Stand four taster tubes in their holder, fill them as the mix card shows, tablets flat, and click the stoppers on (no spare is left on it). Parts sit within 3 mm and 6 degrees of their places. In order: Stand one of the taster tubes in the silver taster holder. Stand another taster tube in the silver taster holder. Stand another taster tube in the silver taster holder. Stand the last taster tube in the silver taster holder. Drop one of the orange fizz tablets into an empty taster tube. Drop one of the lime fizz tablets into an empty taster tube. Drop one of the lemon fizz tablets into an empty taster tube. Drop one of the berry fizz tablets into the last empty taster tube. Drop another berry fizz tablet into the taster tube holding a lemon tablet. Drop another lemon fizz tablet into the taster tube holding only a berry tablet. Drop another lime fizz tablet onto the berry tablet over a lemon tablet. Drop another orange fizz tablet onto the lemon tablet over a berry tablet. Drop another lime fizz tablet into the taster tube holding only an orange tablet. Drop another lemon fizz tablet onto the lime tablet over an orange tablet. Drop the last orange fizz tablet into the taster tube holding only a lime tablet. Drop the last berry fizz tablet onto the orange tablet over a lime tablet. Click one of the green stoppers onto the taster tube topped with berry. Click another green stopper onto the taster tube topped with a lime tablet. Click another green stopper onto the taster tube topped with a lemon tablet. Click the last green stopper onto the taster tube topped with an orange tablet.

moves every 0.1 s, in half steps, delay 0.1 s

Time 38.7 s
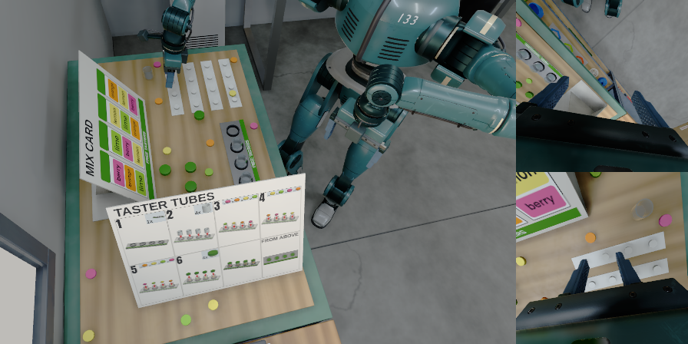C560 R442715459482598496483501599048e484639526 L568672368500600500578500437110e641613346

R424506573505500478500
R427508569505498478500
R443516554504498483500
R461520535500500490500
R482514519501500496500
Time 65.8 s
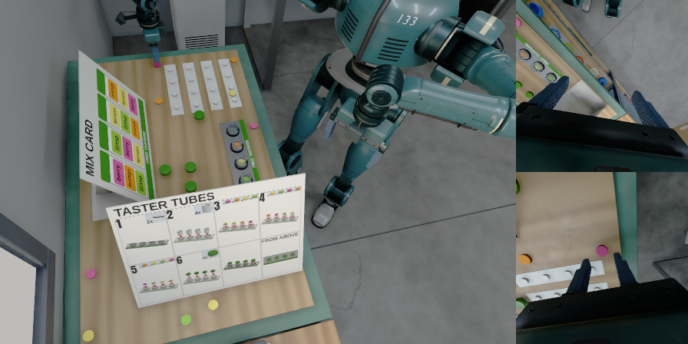C560 R430723490500600500473500596040e487641532 L568672368500600500578500437110e641614346

hold
R500510497
R500524500
R500534500
R500538500
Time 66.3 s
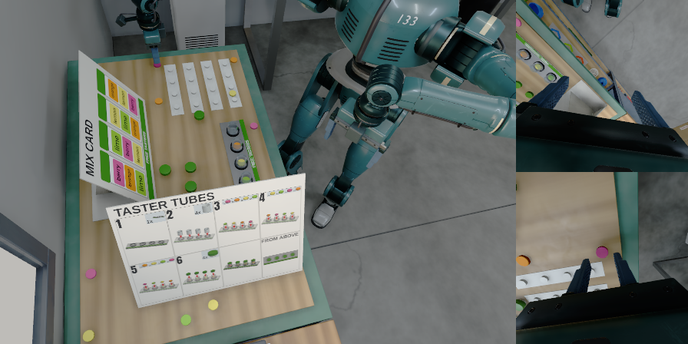C560 R430726490500600500473500596040e486641530 L568672368500600500578500437110e641614346

R500532500
R500522500
R500512500500498500477
R500504500500496500500
R500500500500496500500
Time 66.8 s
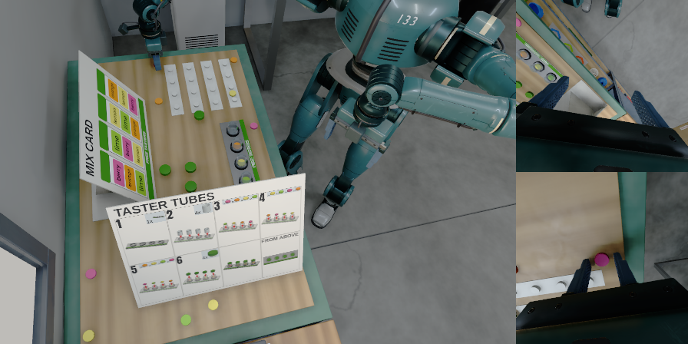C560 R430732490500600500472500596035e485642528 L568672368500600500578500437110e641614346

hold
hold
hold
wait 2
R503476497
R508452491
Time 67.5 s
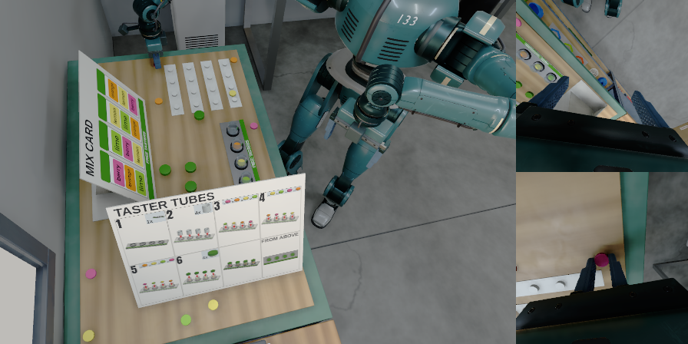C560 R430731490500600500470500596023e485642529 L568672368500600500578500437110e641614346

R527436470
R548436451
R566450433
R574472423501498498500
R578490419
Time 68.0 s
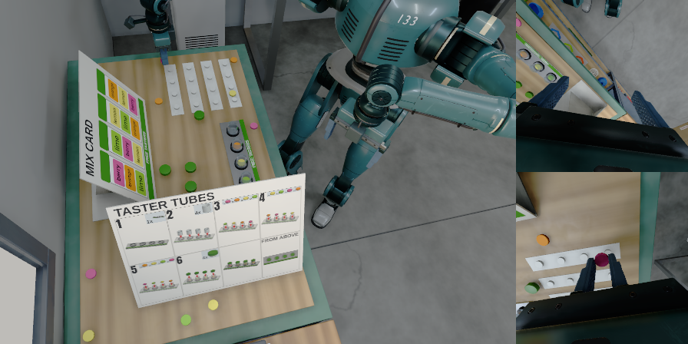C560 R444717477499600500470500595023e488641533 L568672368500600500578500437110e641614346

R580500416
R582502417
R580500418e478490461 Le500500500
R579500420
R578500419
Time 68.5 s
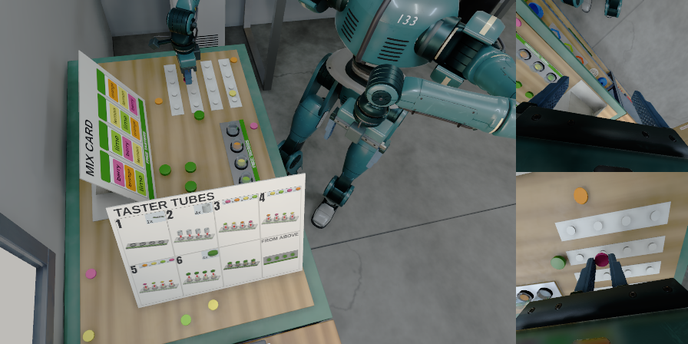C560 R465717455500600500470500595023e483639524 L568672368500600500578500437110e641613346

R580502418
R579500417
R579500417e475490417
R578500419e479488410
R578504419
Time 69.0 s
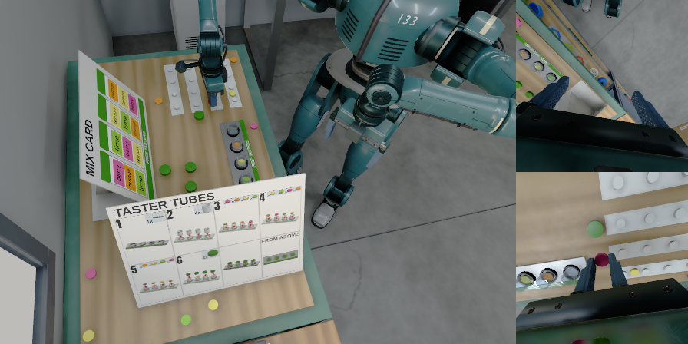C560 R486717434500600500470500595023e477637504 L568672368500600500578500437110e641613346

R577510423
R559516438
R539518459
R519512480
hold
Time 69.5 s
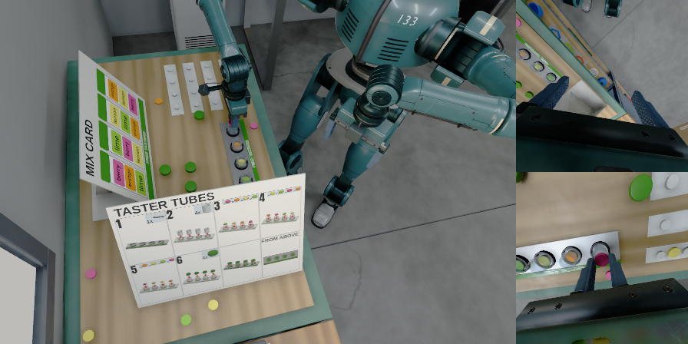C560 R500721421500600500470500595023e476639486 L568672368500600500578500437110e641613346

hold
hold
hold
R497504500
R496508499
R497512500
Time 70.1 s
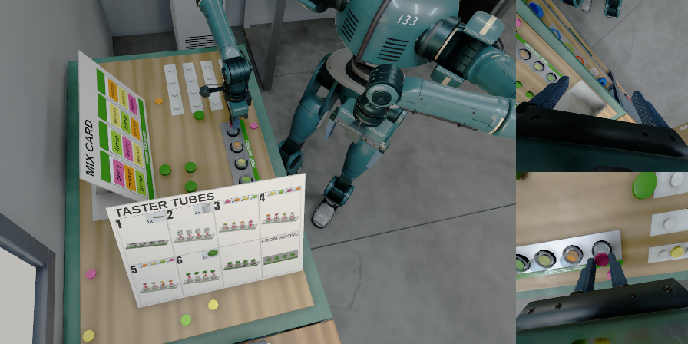C560 R500721421500600500470500595023e476639486 L568672368500600500578500437110e641614346

R500512500
hold
hold
R500502500500500500515
R500502500500500500509
hold
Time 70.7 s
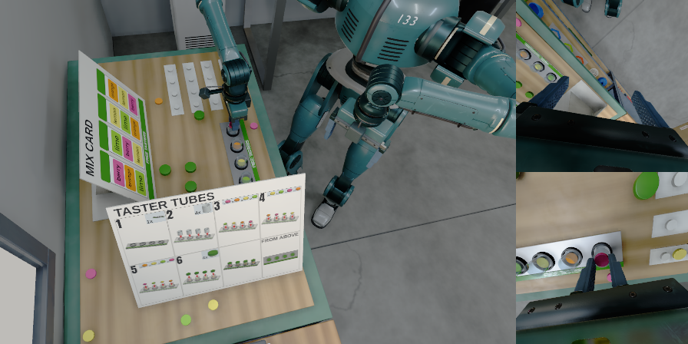C560 R500723421500600500470500595027e476640486 L568672368500600500578500437110e641614346

hold
R500500500500500500508
R504488501
R512474505
R534472515
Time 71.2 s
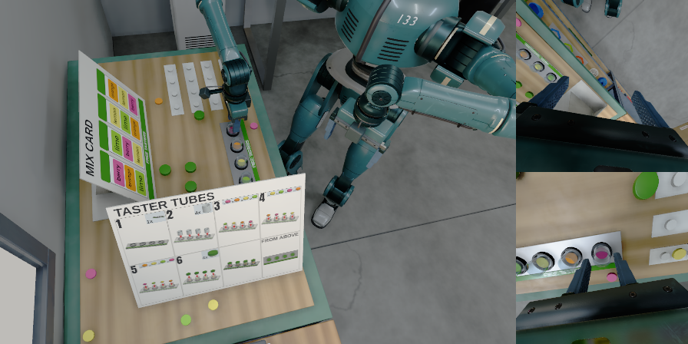C560 R500721421500600500470500595040e476639487 L568672368500600500578500437110e641614346

R558480524e500486503
R570498529
R565514528
R545526521
R522528511
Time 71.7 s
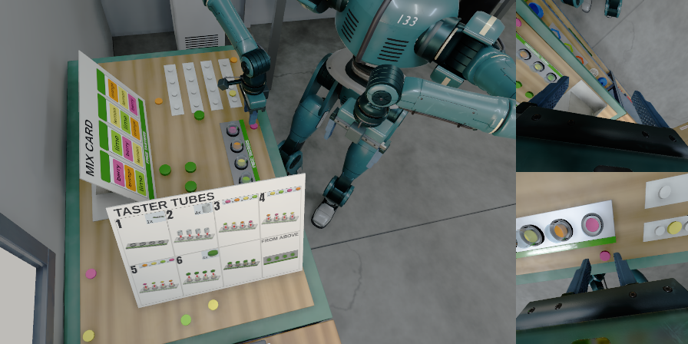C560 R515720427500600500470500595040e476639486 L568672368500600500578500437110e641614346

R507520504
hold
hold
hold
R501516498
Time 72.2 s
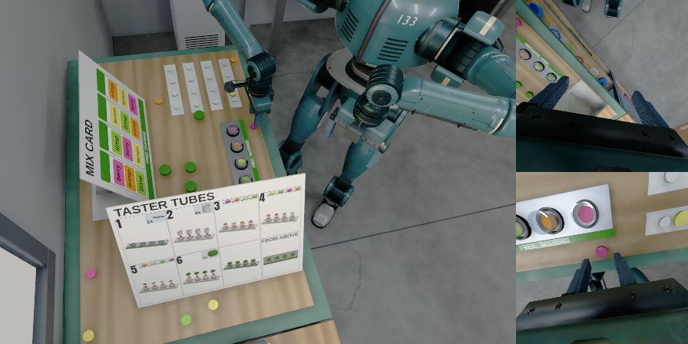C560 R516723428500600500470500595040e476640485 L568672368500600500578500437110e641614346

R501532498
R500540500
R499536502
R500526500
R500518500500500500477
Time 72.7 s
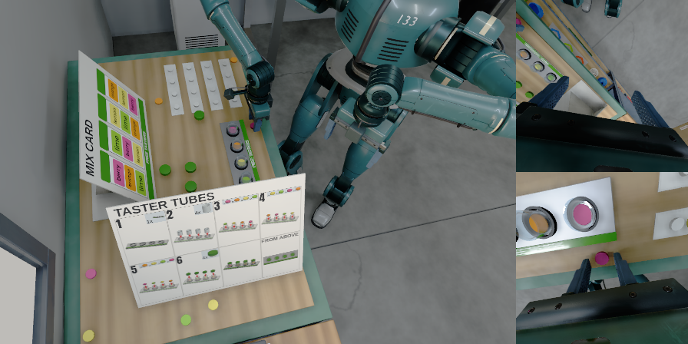C560 R516731428500600500470500595040e476645483 L568672368500600500578500437110e641614346

R500508500500498500500e501496493
R500502500500496500500e500496497
Re500500500
R500500500500498500500
R500500500
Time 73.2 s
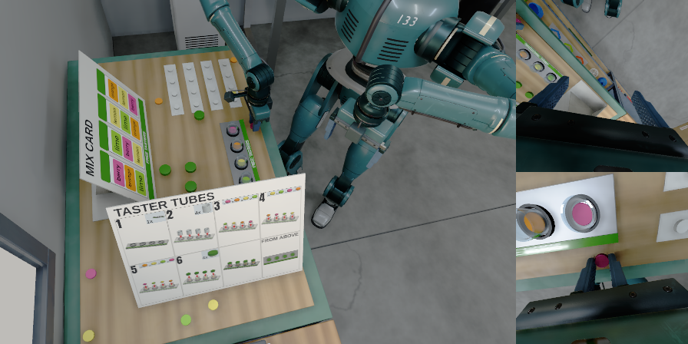C560 R516733428500600500468500595023e476645482 L568672368500600500578500437110e641614346

hold
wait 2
R498480499
R498460493
R494442476
R490436458500500500500e501464480 Le500498500
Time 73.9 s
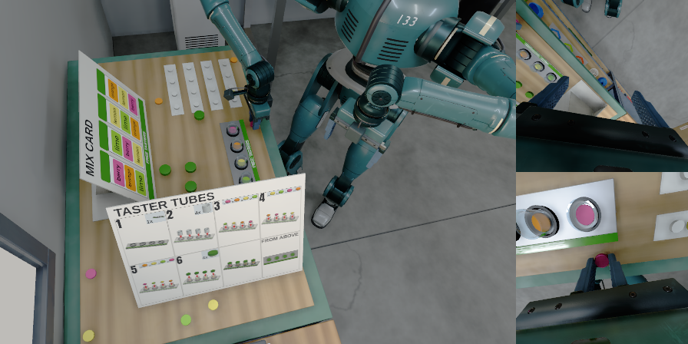C560 R516727427500600500468500595023e476642483 L568672368500600500578500437110e641614346

R484446435e505470460
R478466417e510482441
R476484407e512496435
R474494406e515504435
R476504410e520504431
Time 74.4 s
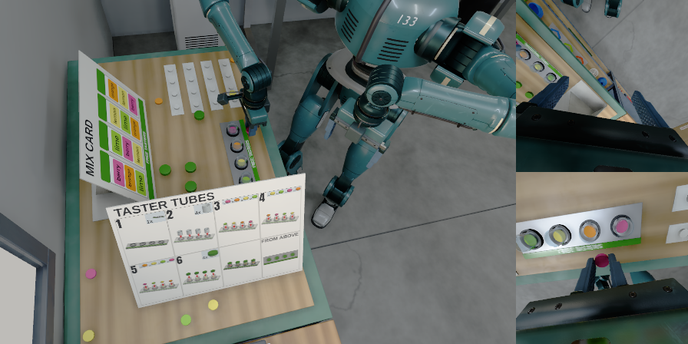C560 R511717407500600500468500595023e479638468 L568672368500600500578500437110e641613346

R478510417e521510437
R483516436
R488518459
R494514482
R498504493
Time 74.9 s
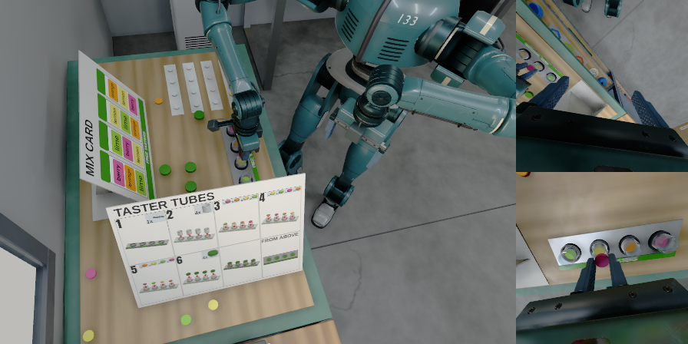C560 R507720390500600500468500595023e483641457 L568672368500600500578500437110e641613346

hold
R500500500
hold
R500504503
R500510503
R500512503
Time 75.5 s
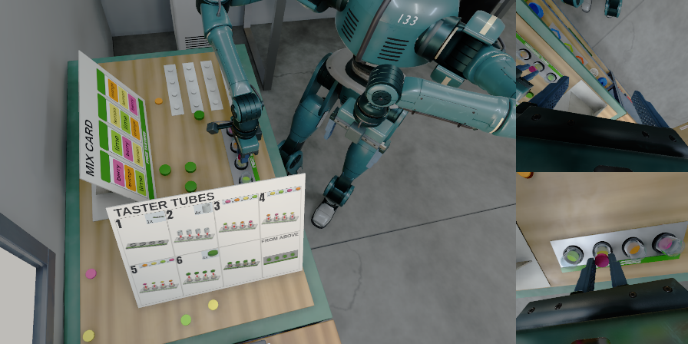C560 R507721390500600500467500595023e483641457 L568672368500600500578500437110e641613346

R499510502
R498506499
hold
hold
hold
R500502500500500500514
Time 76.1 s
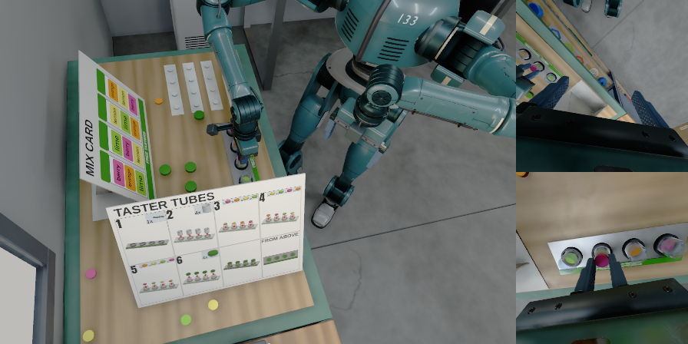C560 R507723390500600500468500595023e483642457 L568672368500600500578500437110e641613346

R500502500500500500510
hold
hold
R499492507500498500508
R500476518500492500500
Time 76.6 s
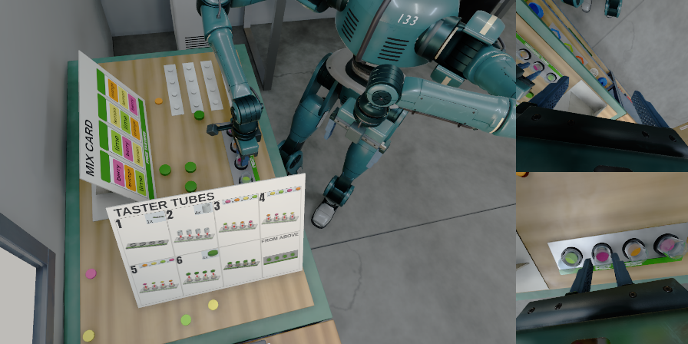C560 R507723390500600500467500595033e483642457 L568672368500600500578500437110e641613346

R497468539500484500500
R493474565500474500500
R489486582500466500500
R488494586500462500500
R490498588500462500500
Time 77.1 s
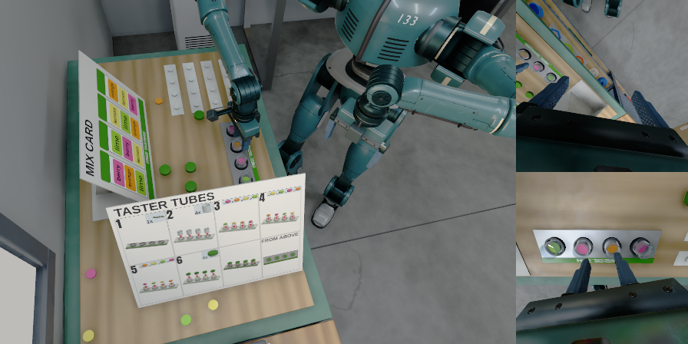C560 R505717405500600500448500585041e477638474 L568672368500600500578500437110e641613346

R491500589500462500500
R491502589500464500500e495492581
R490502588503464500500
R488500586503462500500
R491500589501462498500
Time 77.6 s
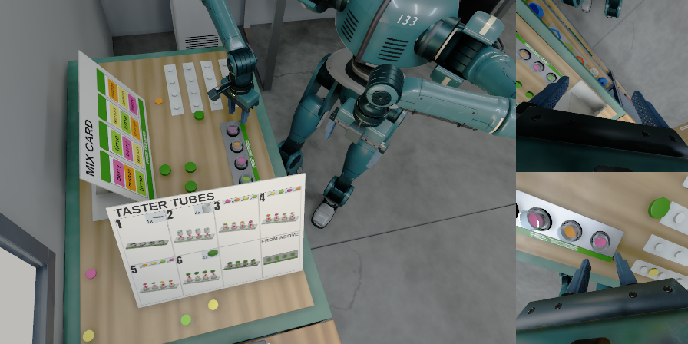C560 R502717428500600499422500563041e476637497 L568672368500600500578500437110e641614346

R491500589500462500500
R491502589502464501500
R490504588502464501500
R490510585500464500500
R491518573500468500500
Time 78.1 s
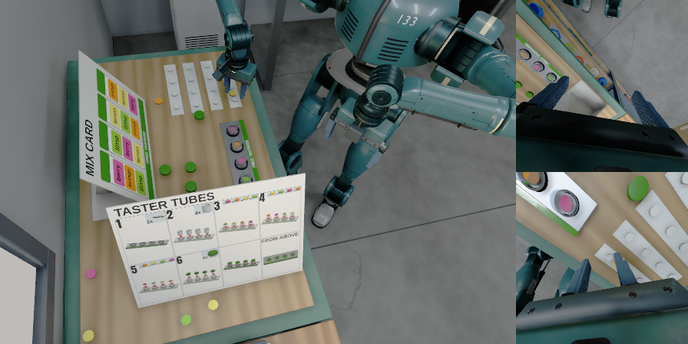C560 R499717452499600499406500533041e483640524 L568672368500600500578500437110e641614346

R495526553503478500500
R497524529503488500500
R498514512
hold
R500500500500500500500
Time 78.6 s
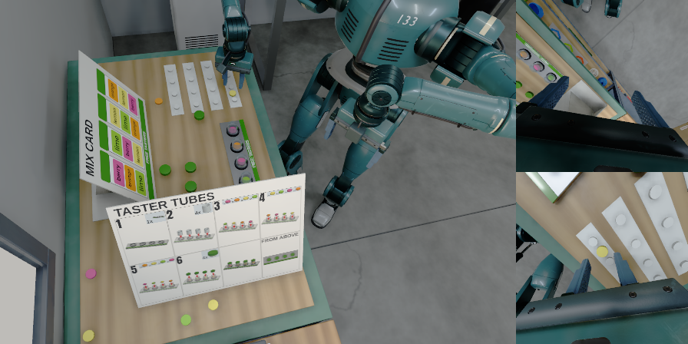C560 R498722462500600500402500519041e486641531 L568672368500600500578500437110e641614346

hold
hold
hold
R498516499
R498534499
R500542500
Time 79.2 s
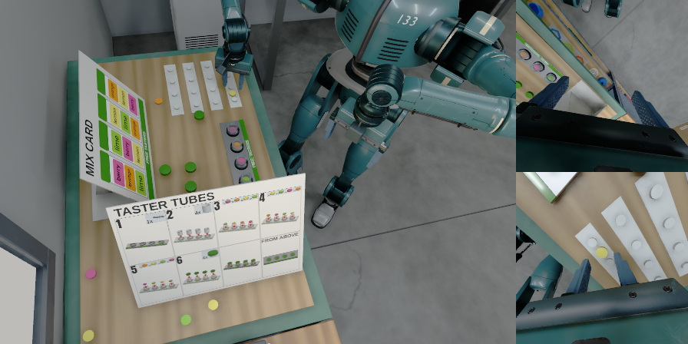C560 R498725461500600500402500519041e485642529 L568672368500600500578500437110e641614346

R500536500
R500528500
R502518501500500500477
R500508500498498499500
R500502500500494500500
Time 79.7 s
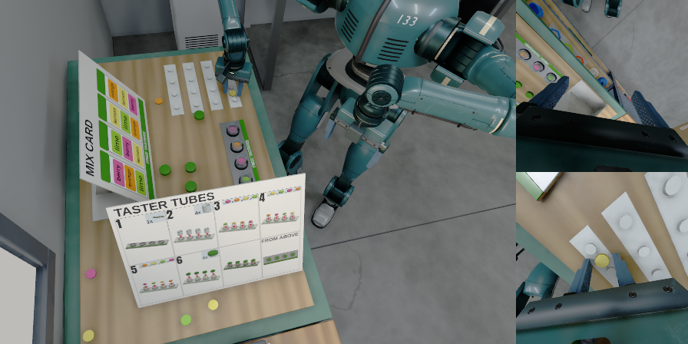C560 R498732461500600500402500519028e484643527 L568672368500600500578500437110e641614346

hold
R500500500500498500500
hold
R500500500500500500494
R500496500
R501480498
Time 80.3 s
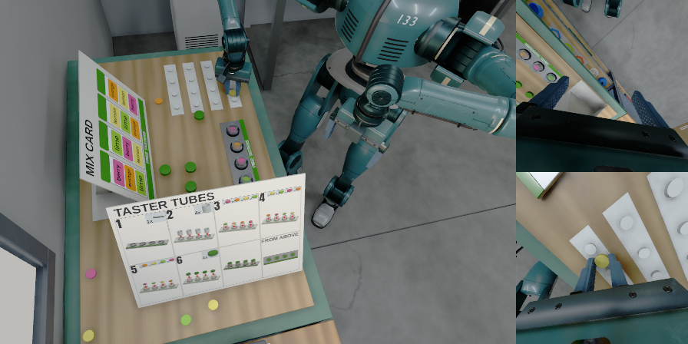C560 R498732461500600500401500517023e484643527 L568672368500600500578500437110e641614346

R501460493
R499444473
R501438449
R503450424
R503468409
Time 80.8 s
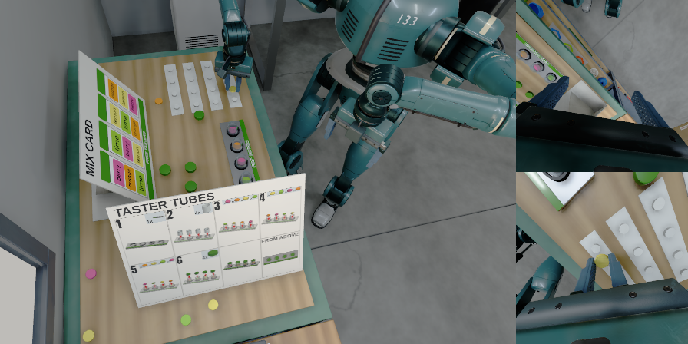C560 R498720454500600500401500517023e481640521 L568672368500600500578500437110e641614346

R501486402
R502496400
R502506403e482492397
R504510407
R502516429
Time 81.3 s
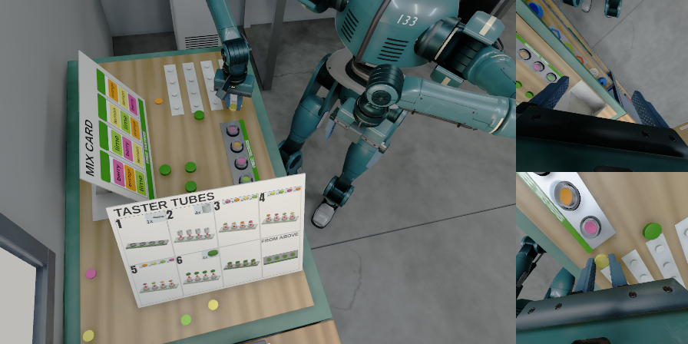C560 R499718429500600500401500517023e475638493 L568672368500600500578500437110e641614346

R501520454
R499514479
hold
R500500500
hold
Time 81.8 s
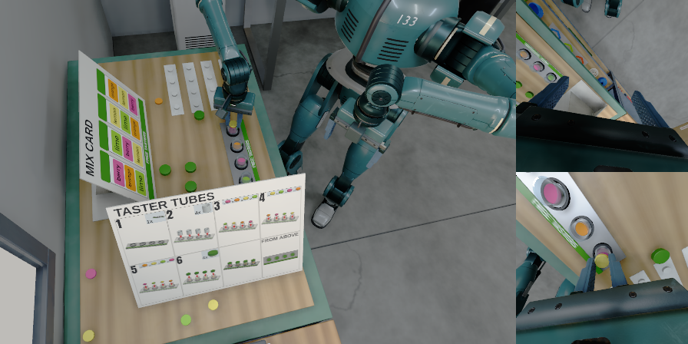C560 R500721420500600500401500517023e476639486 L568672368500600500578500437110e641614346

hold
R500504503
R499506504
R499508504
R499510502
hold
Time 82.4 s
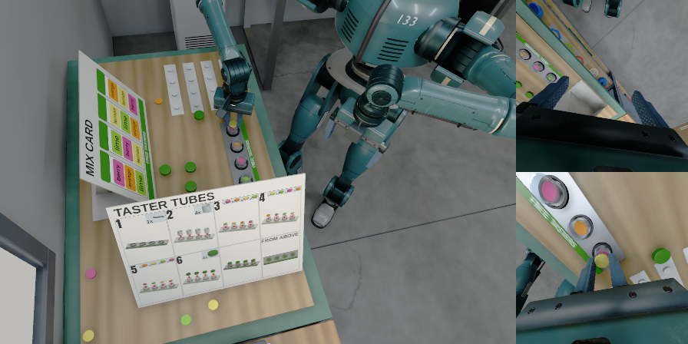C560 R499722421500600500401500516023e476640486 L568672368500600500578500437110e641614346

hold
hold
R500500500500500500515
R500500500500500500509
hold
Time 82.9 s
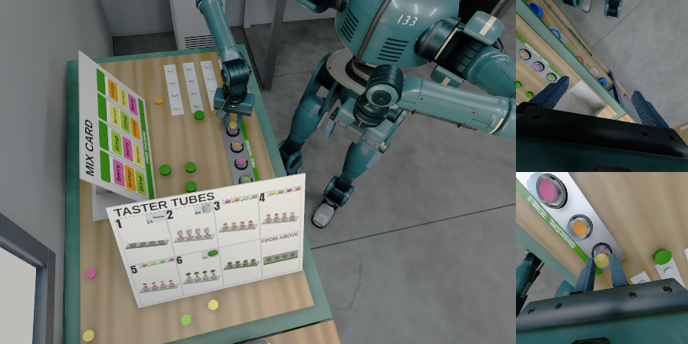C560 R499723421500600500401500517032e476640486 L568672368500600500578500437110e641614346

hold
R496490502500500500509
R491468505
R469464519496504499500
R437478539492508501500
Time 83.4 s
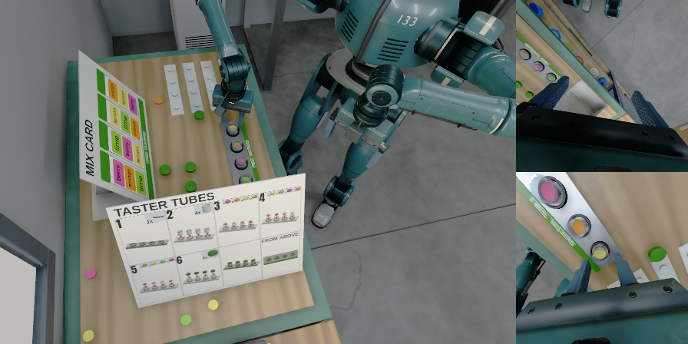C560 R496718422500600499402500518041e475639491 L568672368500600500578500437110e641614346

R413496552490510502500
R403500555490510502500e513498588
R402498556490512502500e517496579
R403498558489512504500
R403500557489512504500
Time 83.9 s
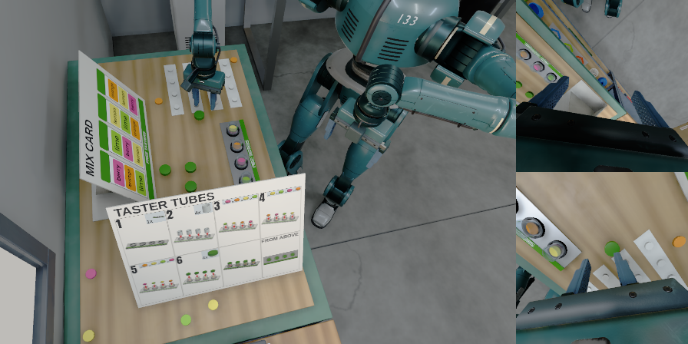C560 R472717436498599489404501527041e479639513 L568672368500600500578500437110e641614346

R402500556491512505500
R402500556491512505500
R402500556491512505500
R402500559489512504500
R403500557489512504500
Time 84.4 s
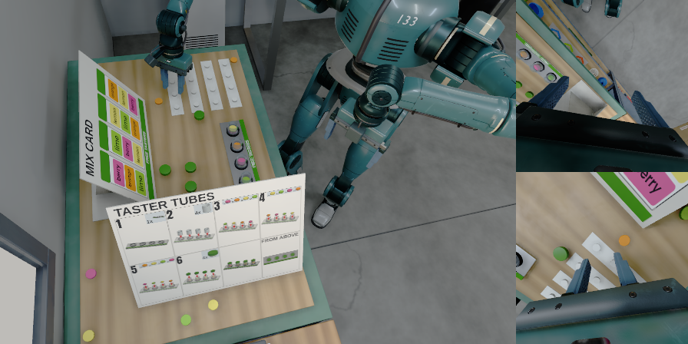C560 R445717451493598480407501538041e483640525 L568672368500600500578500437110e641614346

R404500556489514507500
R401500553488514508500
R395500545488514508500
R389500530485516509500e481498469
R395502499487518510500
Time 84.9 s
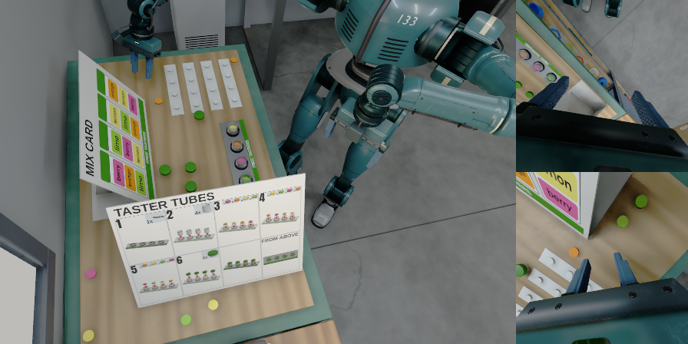C560 R418717463484594471413501549041e482641523 L568672368500600500578500437110e641613346

R408500458490518510500
R435512441492516506500
R464528452495510503500
R486532476497504503500
R498518490
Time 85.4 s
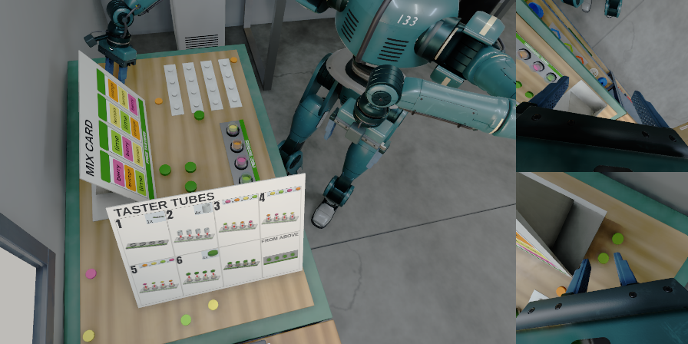C560 R404721453477591467419501558041e477645507 L568672368500600500578500437110e641613346

R501504496
hold
hold
R500518500
R500534497
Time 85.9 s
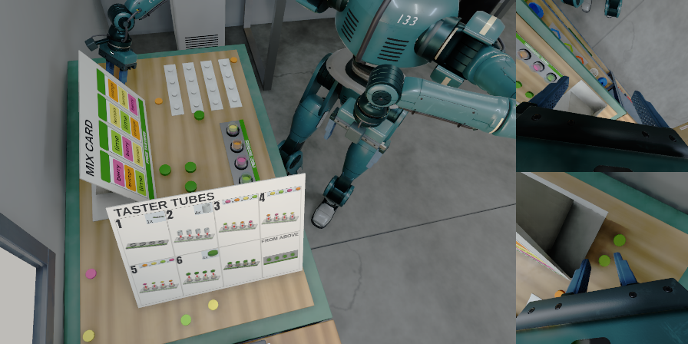C560 R404723453476591466419500558041e477646506 L568672368500600500578500437110e641613346

R500542497
R501538498
R500530500
R500518500500500500477
R500508500500498500500
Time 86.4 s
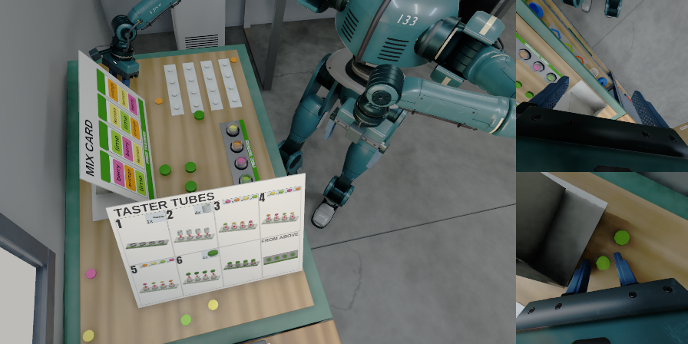C560 R404732452476591466419500558038e477651503 L568672368500600500578500437110e641613346

R500502500500496500500
R500500500500496500500
hold
hold
R502500501500500500494
hold
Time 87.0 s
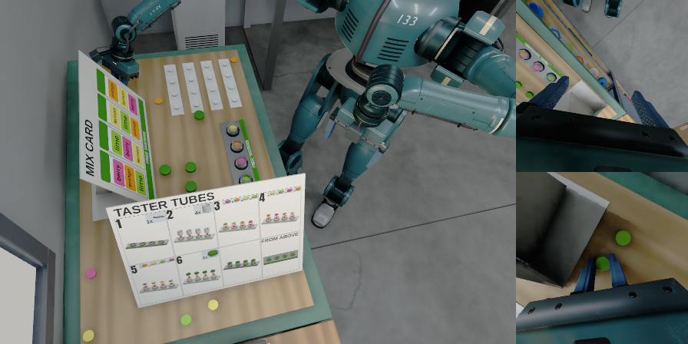C560 R404732452477591466417500556023e477651503 L568672368500600500578500437110e641613346

R500500500
hold
hold
R500478500
R500454503
R505430512
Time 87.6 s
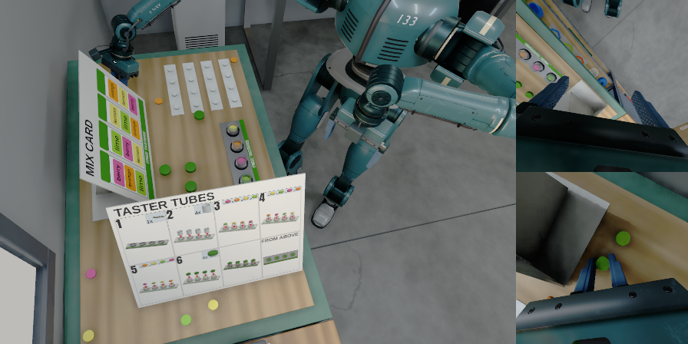C560 R404727453477591466417500556023e477648505 L568672368500600500578500437110e641613346

R518422522501500498500
R543440538503500497500
R571470546505498497500
R588490519507498495500
R594496477505498494500
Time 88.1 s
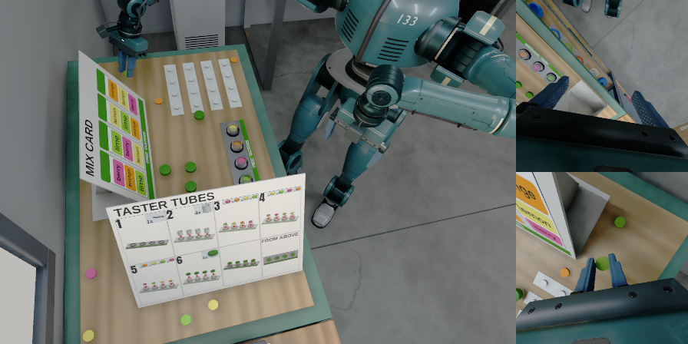C560 R417715460478592469417499556023e483641524 L568672368500600500578500437110e641613346

R593500447504500495500
R589500436503500497500
R587500432
R587502429e490494484
R586502428e486494476
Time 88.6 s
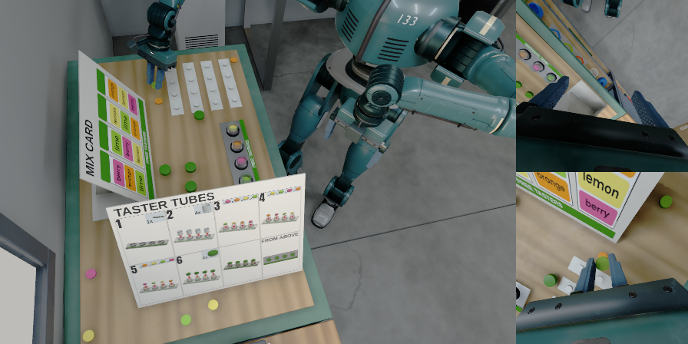C560 R441715445480594471417500556023e483640525 L568672368500600500578500437110e641613346

R581502427499500502500e484496469
R581502427e482498462
R581502427497500500500e479496454
R581502427e481496445
R581502427497500500500e480498437
